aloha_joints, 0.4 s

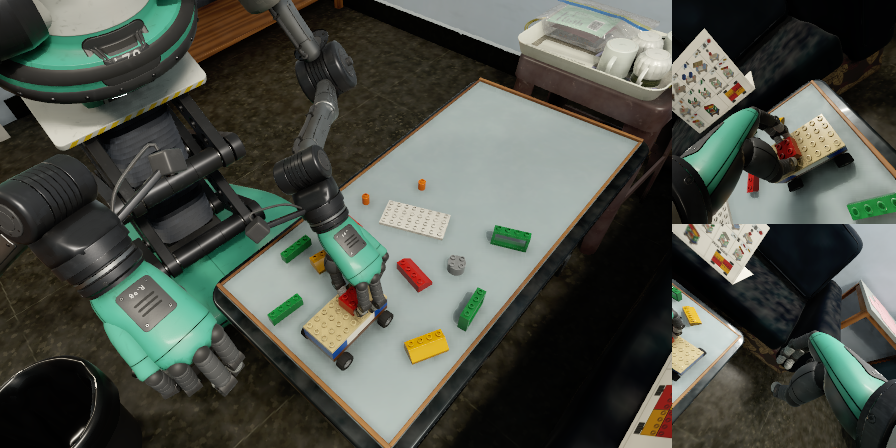R joints 50 28 -24 122 26 -96 26, 574 -142 259, 0 0 -100, 98 17 0, 29, tips 15 25 124, 24 69 125, 6 69 125, -10 40 66, -22 39 60. L joints 36 25 -41 113 0 -78 52, 536 81 84, 0 -5 -100, -100 -8 0, 25, tips 16 -26 124, 24 -66 125, 5 -66 125, -10 -43 56, -22 -42 51. Torso joints 58. Camera 837 -145 699, -54 38 -76, 65 76 -8
[0.621, 0.431, -0.720, 1.964, -0.005, -1.367, 0.914, 0.26, 0.016, -0.026, 0.124, 0.024, -0.066, 0.125, 0.005, -0.066, 0.125, -0.010, -0.043, 0.056, -0.022, -0.042, 0.051, 0.878, 0.491, -0.416, 2.126, 0.448, -1.671, 0.462, 0.31, 0.015, 0.025, 0.124, 0.024, 0.069, 0.125, 0.006, 0.069, 0.125, -0.010, 0.040, 0.066, -0.022, 0.039, 0.060, 0.058]

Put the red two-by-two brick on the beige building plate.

[0.616, 0.434, -0.722, 1.972, -0.009, -1.380, 0.912, 0.11, 0.017, -0.036, 0.122, 0.023, -0.061, 0.124, 0.005, -0.061, 0.124, -0.010, -0.043, 0.055, -0.021, -0.041, 0.051, 0.881, 0.491, -0.415, 2.128, 0.449, -1.675, 0.463, 0.31, 0.015, 0.024, 0.124, 0.024, 0.069, 0.125, 0.006, 0.069, 0.126, -0.010, 0.040, 0.066, -0.021, 0.039, 0.060, 0.058]
